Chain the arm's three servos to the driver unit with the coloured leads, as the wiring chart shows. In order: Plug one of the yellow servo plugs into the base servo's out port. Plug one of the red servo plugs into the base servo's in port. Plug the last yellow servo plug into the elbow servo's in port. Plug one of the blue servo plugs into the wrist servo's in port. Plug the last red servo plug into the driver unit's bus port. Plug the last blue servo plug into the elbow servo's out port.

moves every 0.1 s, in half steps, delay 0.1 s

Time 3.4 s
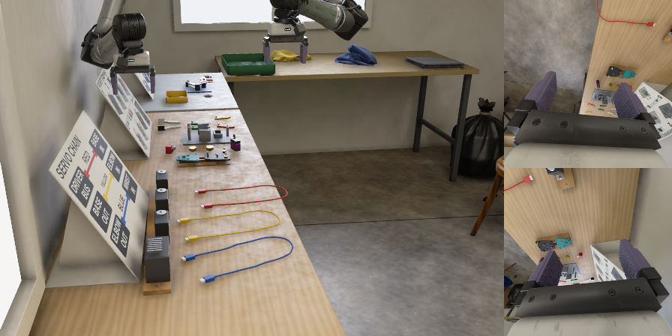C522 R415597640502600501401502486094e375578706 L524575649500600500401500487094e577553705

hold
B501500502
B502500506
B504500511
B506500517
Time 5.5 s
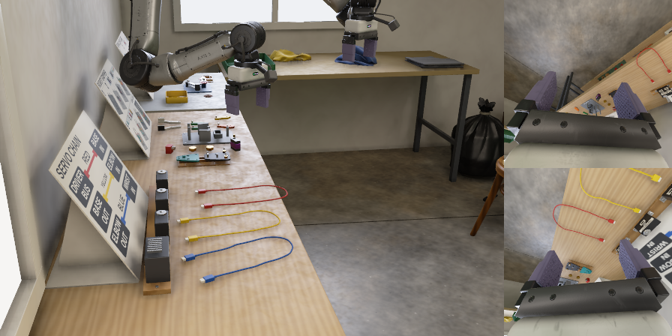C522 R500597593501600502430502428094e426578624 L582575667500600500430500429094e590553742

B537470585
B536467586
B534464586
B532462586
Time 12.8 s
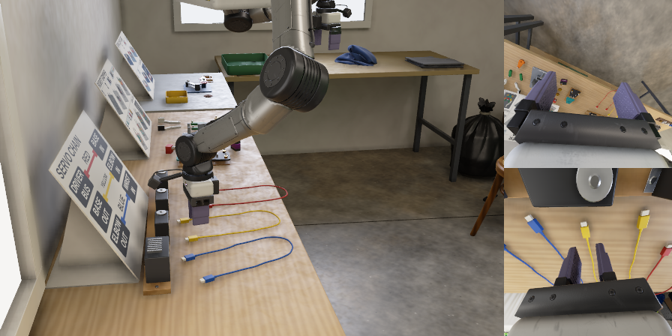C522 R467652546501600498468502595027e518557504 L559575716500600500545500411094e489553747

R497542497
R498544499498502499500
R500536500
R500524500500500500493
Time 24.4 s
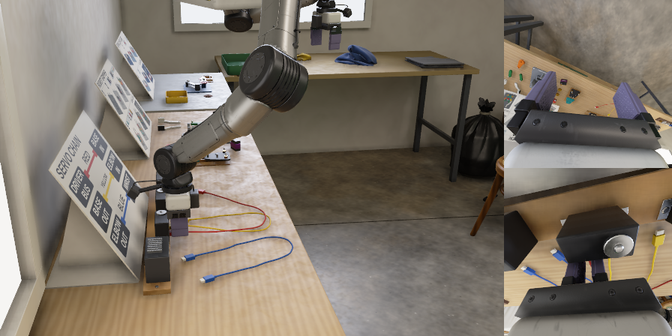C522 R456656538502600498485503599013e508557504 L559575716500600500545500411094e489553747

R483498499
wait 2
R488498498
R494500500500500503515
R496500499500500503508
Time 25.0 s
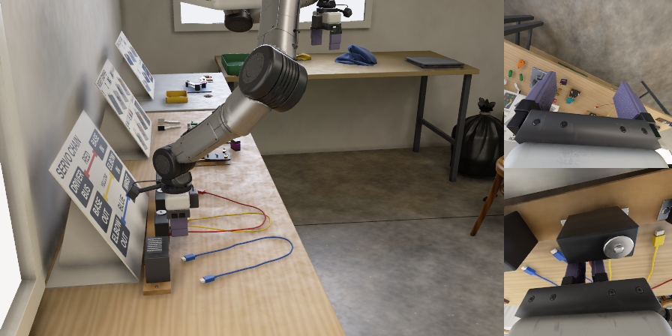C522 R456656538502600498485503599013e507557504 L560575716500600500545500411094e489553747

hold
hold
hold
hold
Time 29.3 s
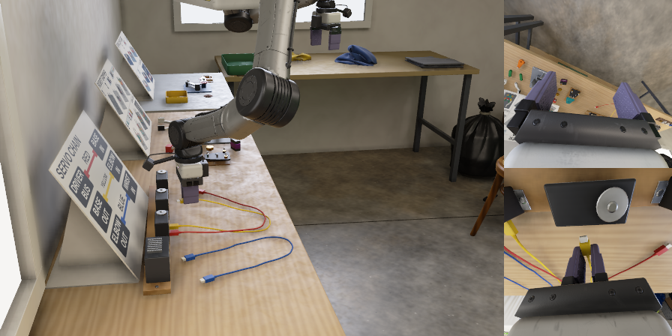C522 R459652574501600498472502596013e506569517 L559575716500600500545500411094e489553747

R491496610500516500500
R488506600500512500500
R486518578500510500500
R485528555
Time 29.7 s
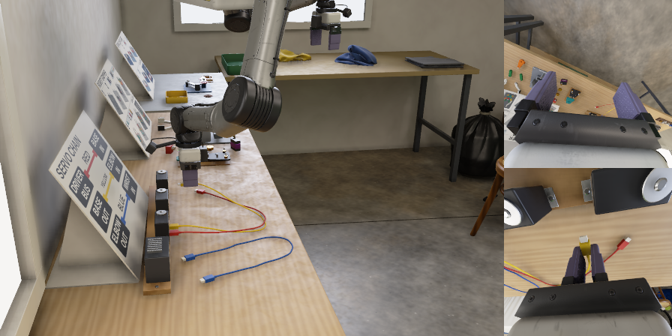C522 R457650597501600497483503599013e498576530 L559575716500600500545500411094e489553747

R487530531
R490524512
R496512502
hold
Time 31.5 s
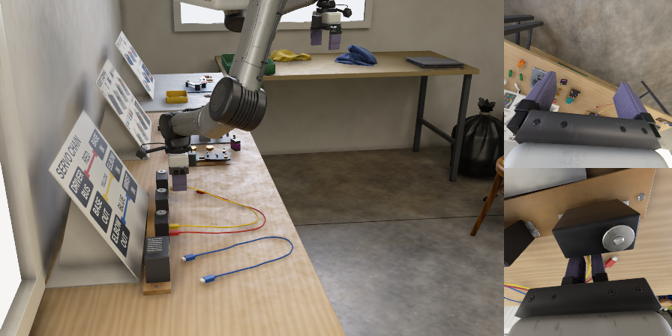C522 R449656603502600498486503599013e490578539 L559575716500600500545500411094e489553747

R480500496
hold
hold
hold
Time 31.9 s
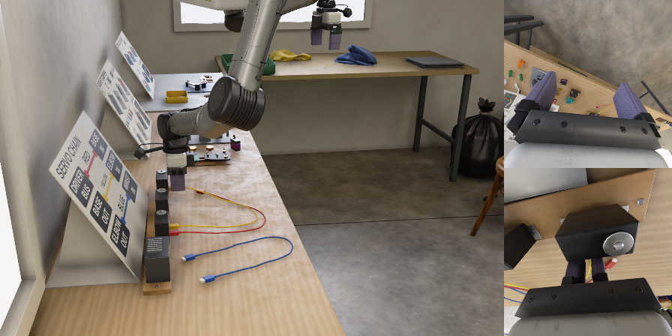C522 R448656602502600498486503599013e489578540 L560575716500600500545500411094e489553747

R491500498
R496500499500500503514
R497500500502500501508
hold
hold
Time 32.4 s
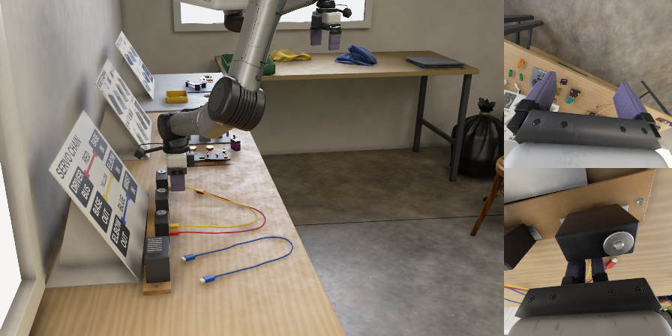C522 R448656602501600498486502599013e490578539 L559575716500600500545500411094e489553747

hold
hold
R503498500
R506484500
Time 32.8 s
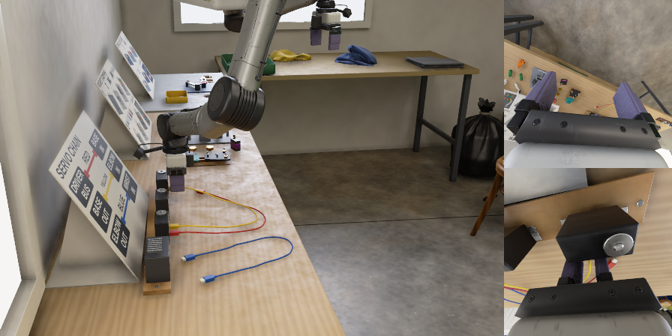C522 R447656602501600498486502599021e490578539 L559575716500600500545500411094e489553747

R514470493500498500506
R521468463500496500500
R527474428500492500500
R528486403498488499500
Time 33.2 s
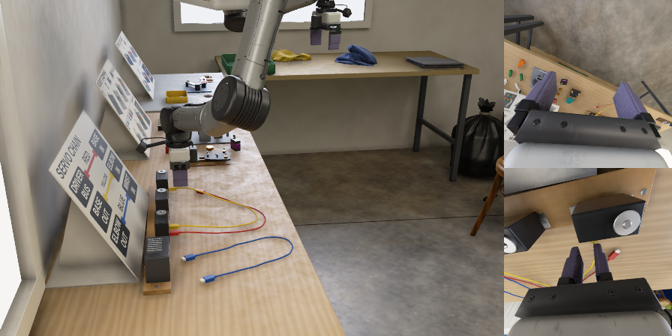C522 R451650597501600499484502599023e492577534 L559575716500600500545500411094e489553747

R524498394498486499500
R521502392500486500500
R519500391500484500500
R522502390500482500500
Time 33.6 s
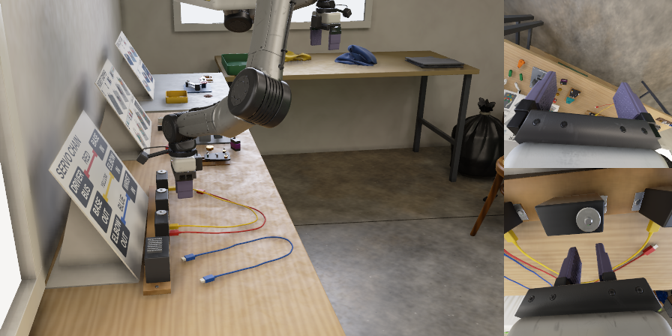C522 R455649575501600498474502596027e502570519 L559575716500600500545500411094e489553747

R524502394500482500500
R525502393500484500500
R522502390500484500500
R521506392500486500500
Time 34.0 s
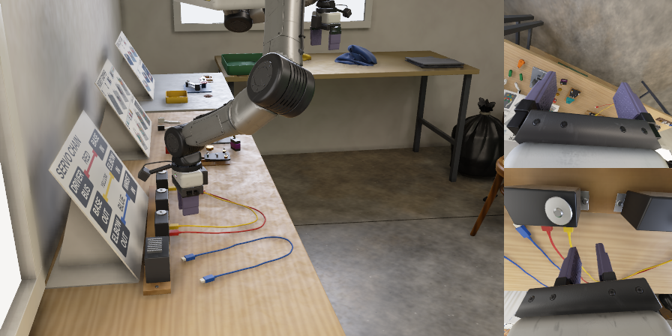C522 R460649551501600498461502592027e512560507 L559575716500600500545500411094e489553747

R521508398500488500500
R518508411500490500500e528472479
R515508424500492500500
R510508448
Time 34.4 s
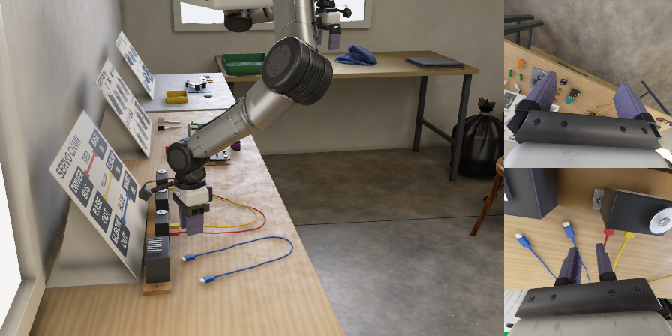C522 R464651530501600499453502589027e519552500 L559575715500600500545500411094e489553747

R507504467
R504502485
R503500497
hold
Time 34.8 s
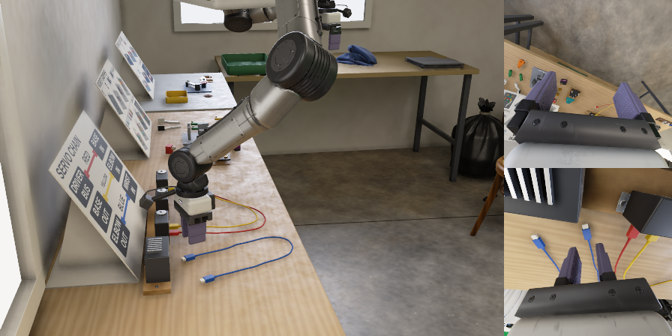C522 R466652524501600499453502588027e520550498 L559575716500600500545500411094e489553746

hold
hold
R500516500500498500500
R500534503500496500500
R502544504
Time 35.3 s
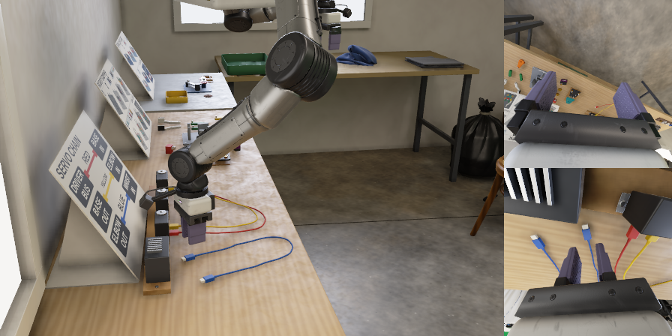C522 R466653524501600499452502588027e520551499 L559575715500600500545500411094e489553746

R502546504498498499500
R500536500
R500524500500500500493
R501512498
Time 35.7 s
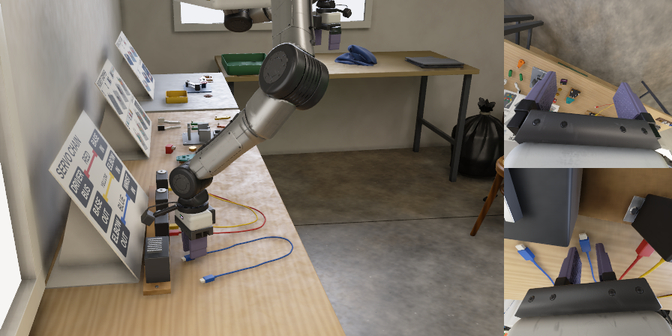C522 R466662525502600498451502587027e517556503 L559575716500600500545500411094e489553746

R503508500
hold
hold
R498500499500500500486
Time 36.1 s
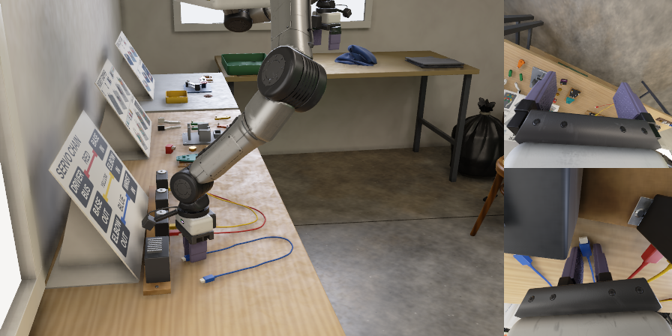C522 R466664525502600499451502587020e517557504 L559575716500600500545500411094e489553746

hold
hold
hold
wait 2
R499484502
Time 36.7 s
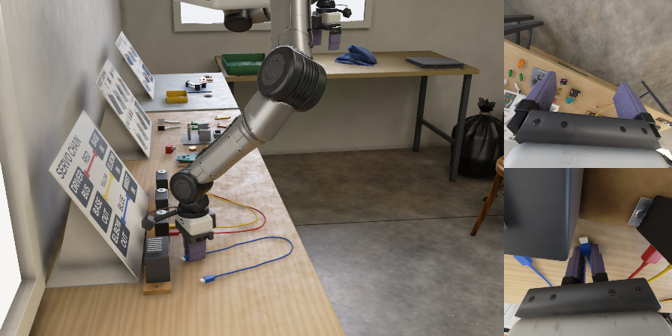C522 R466664524502600499451502587013e516557504 L559575716500600500545500411094e489553746

R499464504499502502500
R497440513499506502500
R497428529500512500500
R492446559501518498500
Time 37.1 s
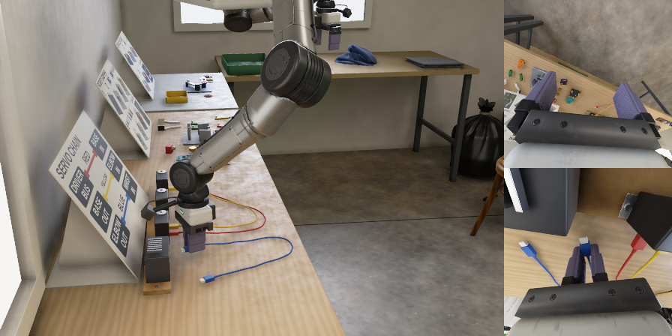C522 R466659525501600498452502588013e519553501 L559575716500600500545500411094e489553746

R487474586501520498500
R484494605500522500500
R487500607500522500500e475544536
R489500603500522500500
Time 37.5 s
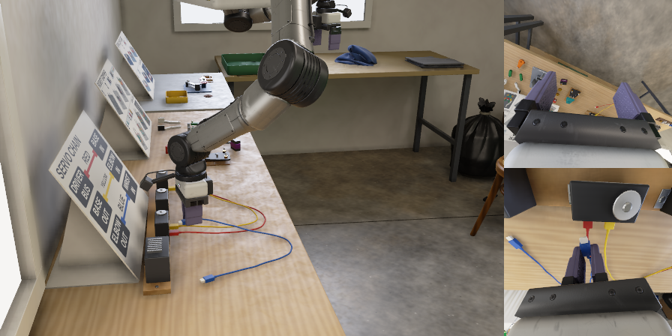C522 R463649542501600498466502594013e516555502 L559575716500600500545500411094e489553746

R490500602500522500500
R486502593500518500500
R487506583500514500500
R488516563500510500500
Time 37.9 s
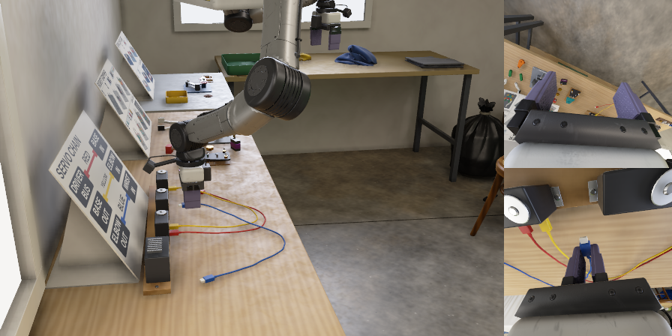C522 R461649564501600498481502598013e509564511 L559575716500600500545500411094e489553747

R488528545
R488528524500502500500
R491520511
R496510502
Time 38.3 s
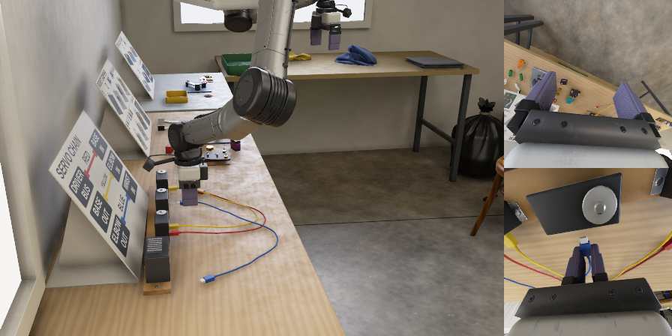C522 R458654575501600497485503599013e504569518 L559575716500600500545500411094e489553747

hold
hold
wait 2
R493502499
R487502500
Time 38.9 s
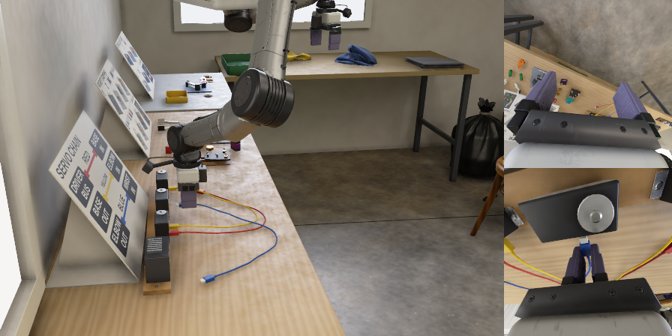C522 R458656575501600498485503599013e503570519 L559575716500600500545500411094e489553747

R482502500
R483500499
R486498498
R486498498
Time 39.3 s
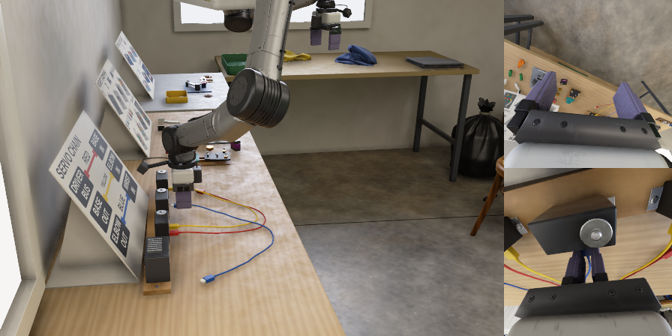C522 R454656575501600498485503599013e501570520 L559575716500600500545500411094e489553747

R486500498
R486502498
R481502497
R480500499
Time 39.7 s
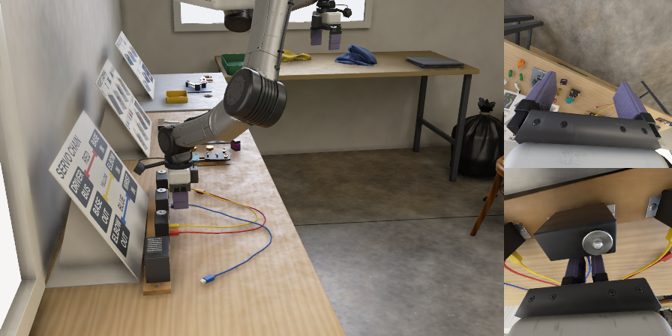C522 R453656574501600498485503599013e499570520 L559575716500600500545500411094e489553747

R480500499
R480502499
hold
hold
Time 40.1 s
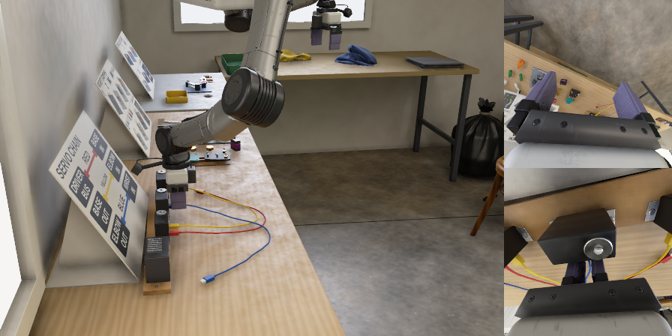C522 R451656574502600497485503599013e498570521 L560575716500600500545500411094e489553747

hold
R490500499
R496500499502500501514
R497500500502500501508
hold
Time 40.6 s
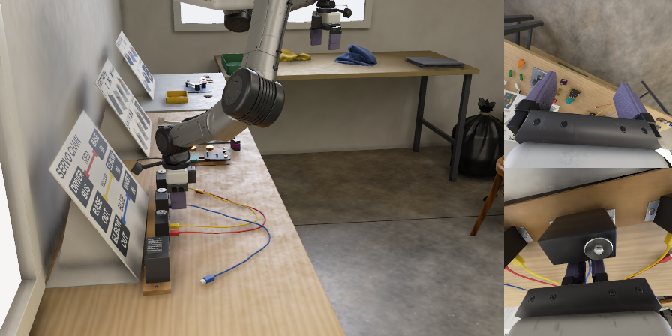C522 R451656574502600498486502599013e499570521 L559575716500600500545500411094e489553747

R500500500
R503498500
R507484501
R513470509500502500506
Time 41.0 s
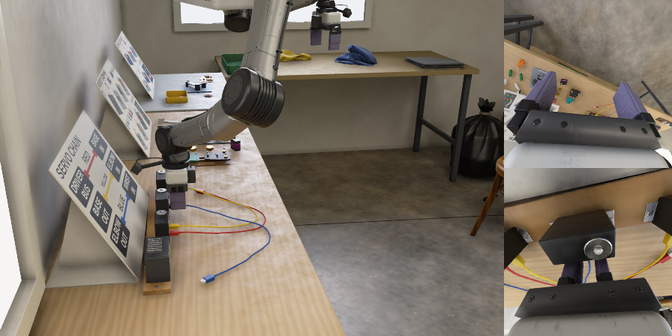C522 R451655574501600498485502599021e499570520 L559575716500600500545500411094e489553747

R523468535500518500500
R531474566500534500500
R531484587500546500500
R529496593500554500500
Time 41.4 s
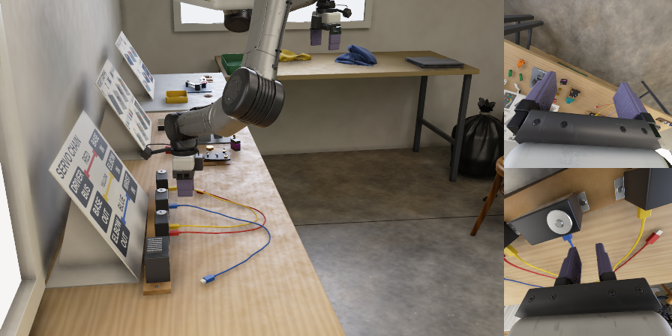C522 R457649584501600498502502600027e499570520 L559575716500600500545500411094e489553747

R526502593500558500500
R523506593500556500500
R521508583500544500500
R519510571500532500500
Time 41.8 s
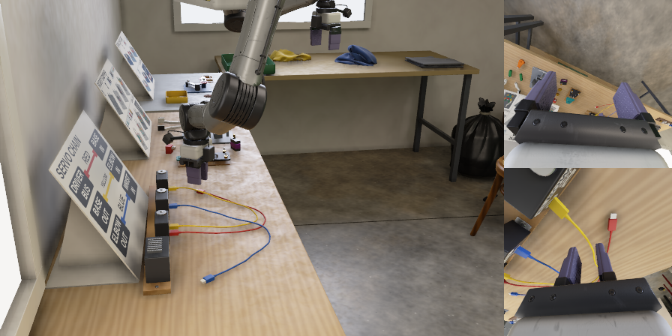C522 R462650604499600498542502591027e491574530 L559575716500600500545500411094e489553747

R515508547500518500500
R511506528
R505504512
R502500504
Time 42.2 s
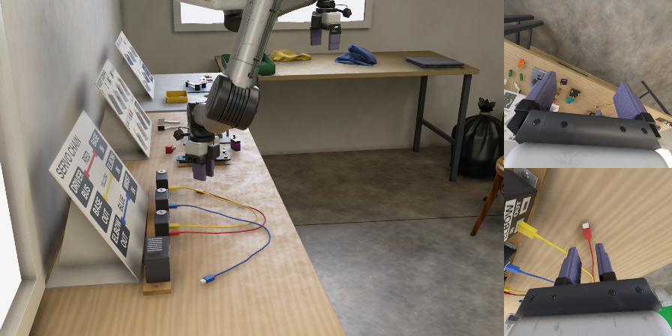C522 R465652613499600498552503585027e488577539 L559575716500600500545500411094e489553747

hold
hold
hold
hold
R501516498
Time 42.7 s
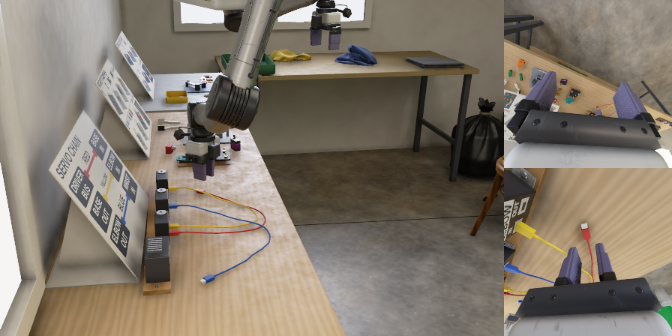C522 R465651613499600498552502585027e488577539 L559575716500600500545500411094e489553747

R503534497
R503544497
R501546496
R500536497
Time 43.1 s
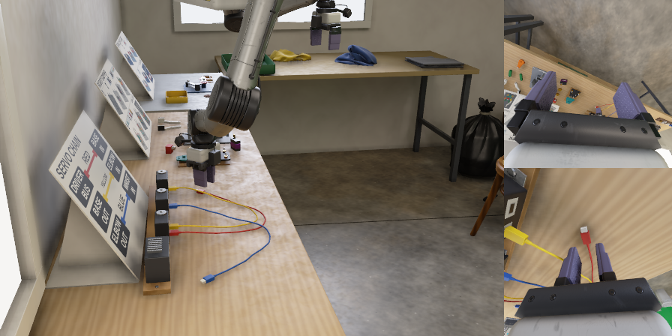C522 R466657612499600498552502585027e489578541 L559575716500600500545500411094e489553747

R500524500500500500493
R502514501
R501508498
hold
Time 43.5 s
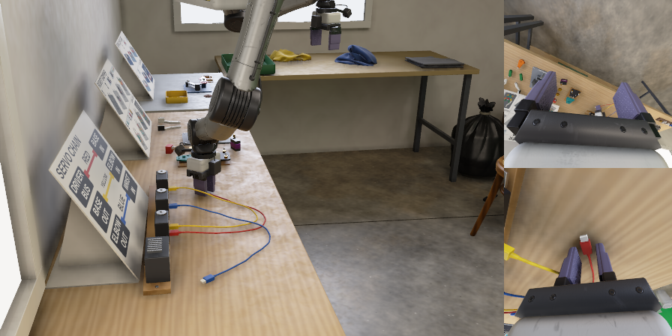C522 R466663612499600498552502585026e489579543 L559575716500600500545500411094e489553747

hold
R500500500500500500486
hold
hold
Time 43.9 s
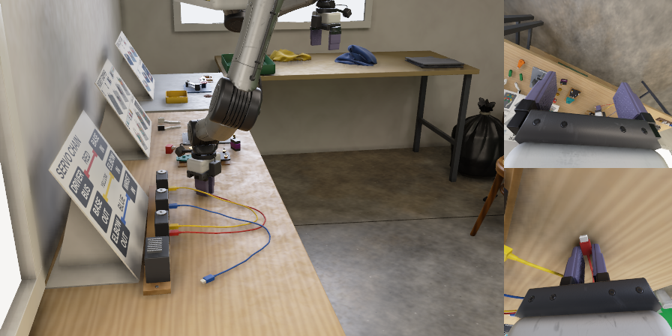C522 R466664612499600498552502585014e489579543 L559575716500600500545500411094e489553747

hold
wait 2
R500482500
R498462499500498500500
R500438484500494500500
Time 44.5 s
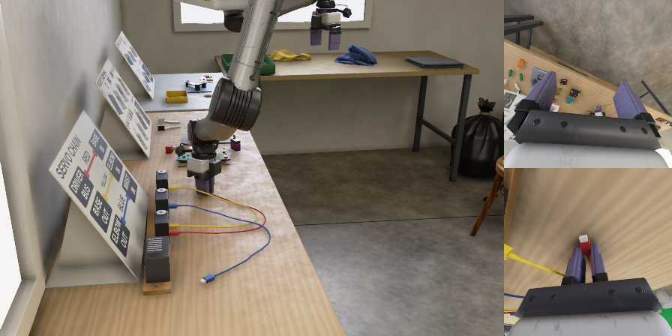C522 R466662612499600498552502585013e489579543 L559575716500600500545500411094e489553747

R500426466500490500500e514480446
R500448432500486500500e525474430
R501480403500484500500
R504496388500480500500
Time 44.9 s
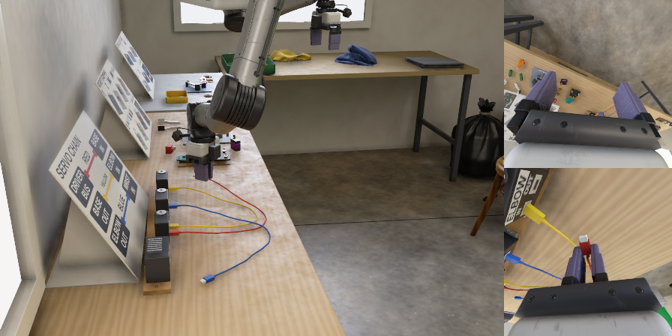C522 R466650607499600498547502588013e492575532 L559575716500600500545500411094e489553747

R506498387500478500500
R505502389500476500500
R504502390500476500500
R504502388500474500500
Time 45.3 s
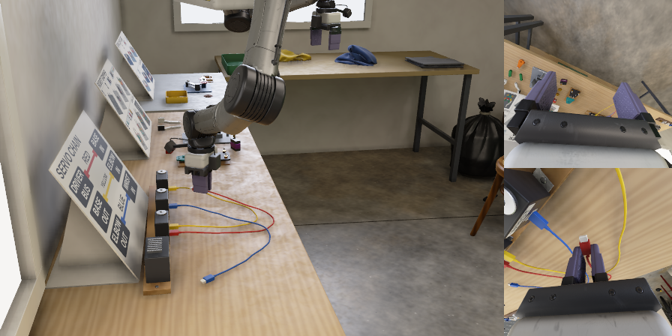C522 R466649584499600498533502594013e500566515 L559575716500600500545500411094e489553747

R504500388500474500500
R505500389500476500500
R507500390500476500500
R505500392500476500500
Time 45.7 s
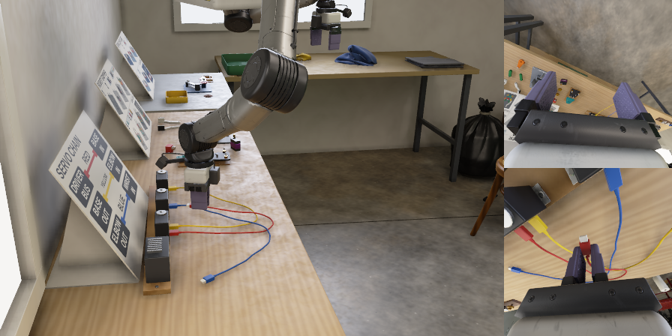C522 R467649557500600498513502599013e509557503 L559575716500600500545500411094e489553747

R503500392498476499500
R504500390498478499500
R504500390500480500500
R504500393500484500500
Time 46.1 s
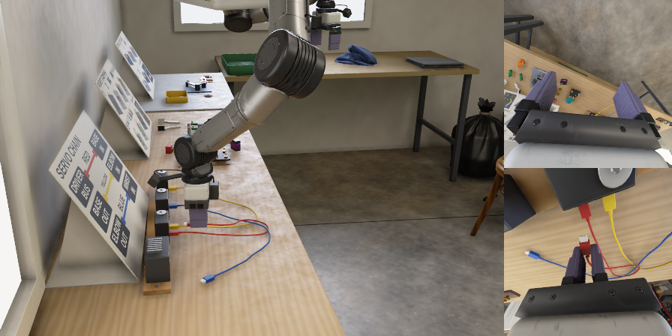C522 R468649536501600498497502600013e515547496 L559575716500600500545500411094e489553747

R502504405500488500500
R498518425499492502500
R496530446
R493530471e491516511
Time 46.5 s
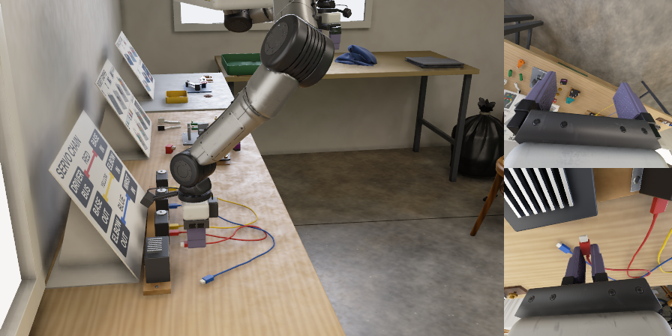C522 R468650514501600498486502599013e517542493 L559575716500600500545500411094e489553747

R493522486
R498512496
hold
hold
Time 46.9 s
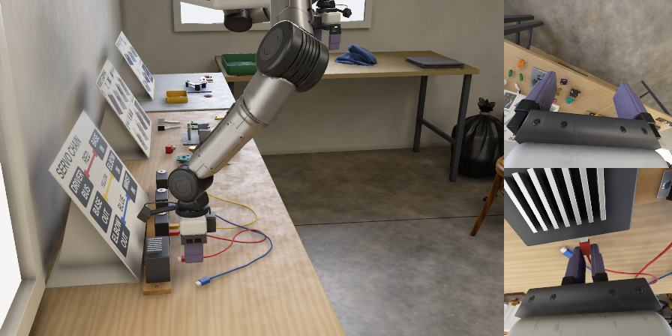C522 R467656509500600498485502599013e516545495 L559575716500600500545500411094e489553746

hold
hold
R493500499
R487500497
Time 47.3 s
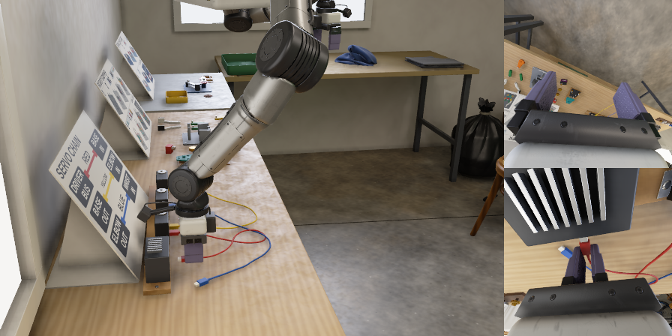C522 R467656508500600497485503599013e516545494 L559575716500600500545500411094e489553746

R483500496
R485502496
R487502497
R487500500
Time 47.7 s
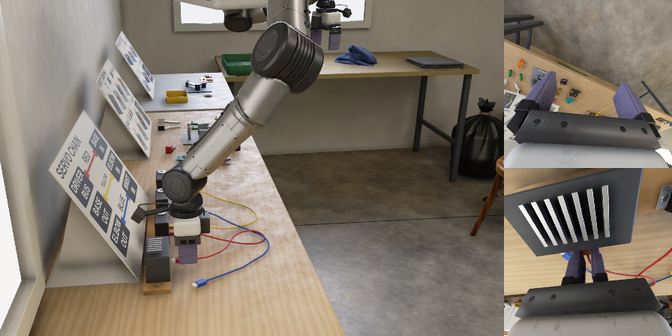C522 R464656508501600497485503599013e513545495 L559575716500600500545500411094e489553746

R487500500
R486500498
R481500497
R477500496
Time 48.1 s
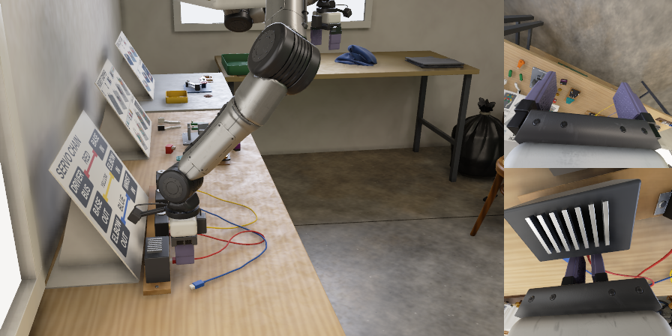C522 R462656507501600498485503599013e512546495 L559575716500600500545500411094e489553747

R477500496
R481500497
hold
hold
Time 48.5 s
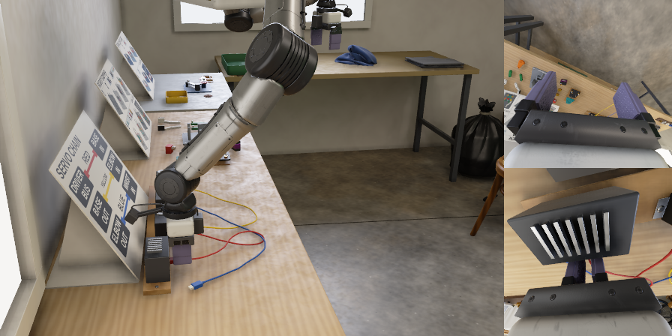C522 R461656507502600498485502599013e510546496 L560575716500600500545500411094e489553747

R488500498500500503500
R494500500500500503514
R496500499500500503508
hold
hold
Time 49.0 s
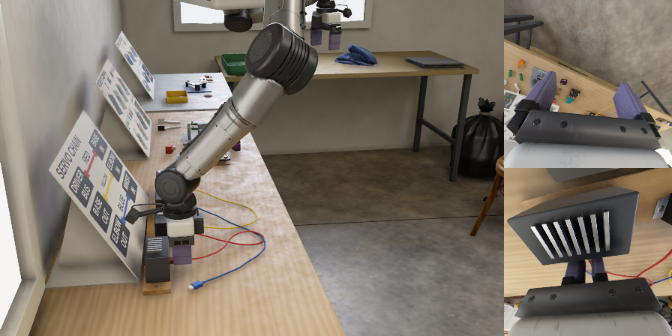C522 R461656507501600498486502599013e511546495 L559575716500600500545500411094e489553746

R496500499500500500500
hold
R502498501
R506490502
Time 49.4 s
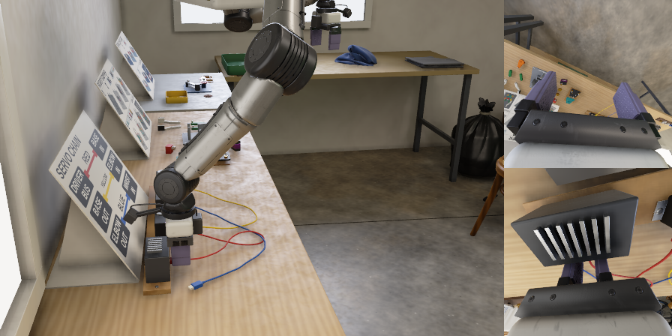C522 R460656507501600498486502599021e511546495 L559575716500600500545500411094e489553746

R513478500500498500506
R523470491500482500500
R530468481500464500500
R533480473500452500500
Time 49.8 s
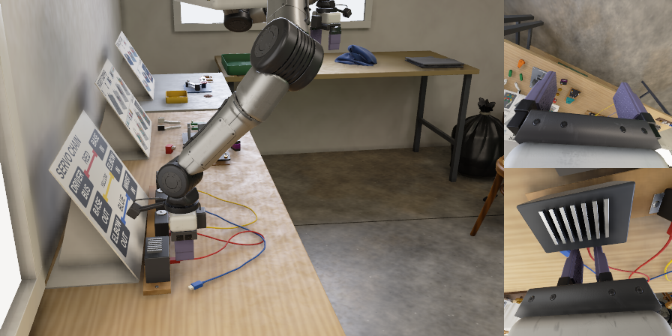C522 R463652507501600498480502598023e514543493 L559575716500600500545500411094e489553746

R532494469500448500500
R527504471500454500500
R522508474500466500500
R517510480500480500500
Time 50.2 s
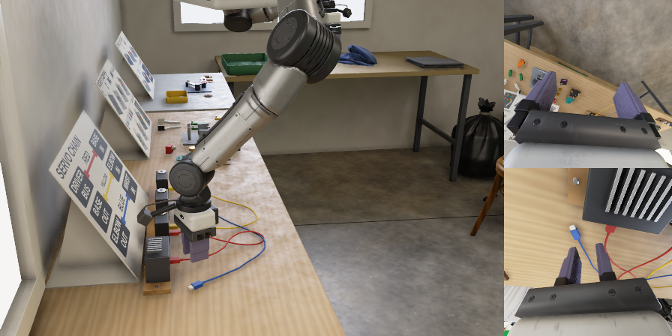C522 R469650501502600498447502585027e521540492 L559575716500600500545500411094e489553746

R513510488500490500500
R508506494500496500500
hold
hold
